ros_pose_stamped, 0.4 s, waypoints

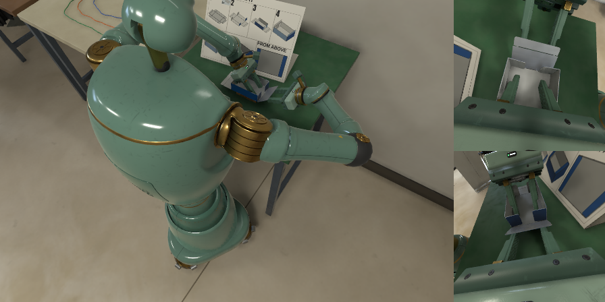R 453 -114 55, 1 86 -51, 100 0 1, 45. L 452 -33 46, 0 -61 -79, -100 -1 0, 40. Base. Camera -255 -436 942, 38 33 -86, 57 -82 -6
right_pose: {position: {x: 0.4526, y: -0.1144, z: 0.0549}, orientation: {x: -0.614, y: -0.615, z: -0.353, w: 0.348}}
right_gripper: {position: 0.0448}
left_pose: {position: {x: 0.4521, y: -0.0329, z: 0.0462}, orientation: {x: 0.671, y: -0.667, z: 0.230, w: 0.228}}
left_gripper: {position: 0.0399}
base: {forward: 0.0000, left: 0.0000, turn_left: 0.000}

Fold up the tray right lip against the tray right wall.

right_pose: {position: {x: 0.4522, y: -0.0997, z: 0.0663}, orientation: {x: -0.607, y: -0.619, z: -0.352, w: 0.354}}
left_pose: {position: {x: 0.4510, y: -0.0327, z: 0.0359}, orientation: {x: 0.671, y: -0.669, z: 0.224, w: 0.229}}
base: {forward: 0.0002, left: -0.0003, turn_left: 0.000}
